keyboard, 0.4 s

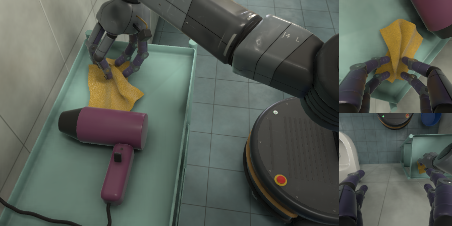R -86 255 729, 0 100 0, -15 0 -99, 151, tips 22 -87 176, 22 87 176, -22 87 176, -22 -87 176. L -138 516 519, -30 94 -18, -80 -35 -49, 28, tips 22 23 176, 22 -23 176, -22 -23 176, -22 23 176. Camera 1356, -1 81 59, 100 1 0

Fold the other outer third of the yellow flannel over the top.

L> a7 r1 s4 x1
